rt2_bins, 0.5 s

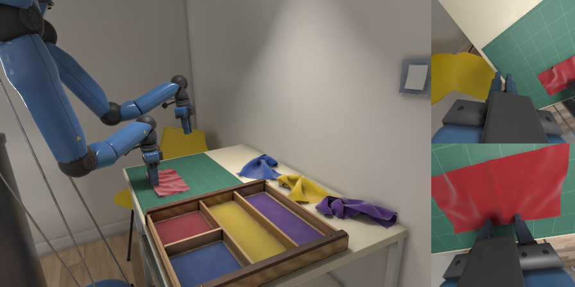R 373 51 816, 0 0 -100, -1 -100 0, 48. L 595 249 933, 8 0 -100, -71 -70 -6, 12. Base. Camera 195 -1021 1286, 37 88 -31, 91 -41 -7

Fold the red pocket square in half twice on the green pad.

0 126 128 123 128 128 128 124 128 128 128 128 128 128 222 128 128 128
